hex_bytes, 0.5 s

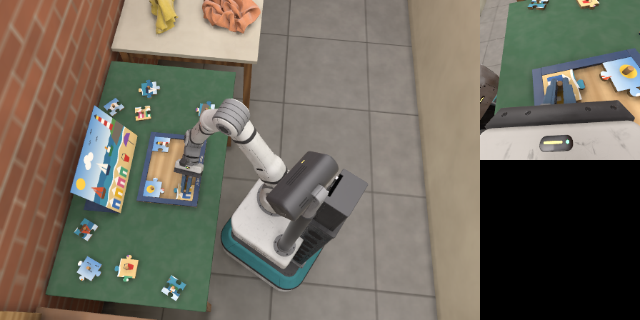R -208 1528 511, -19 62 -76, -97 0 24, 10. Base. Camera 1560, 1 92 39, 100 -1 0

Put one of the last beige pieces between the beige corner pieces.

8018008007F67F57F1AFC800800800
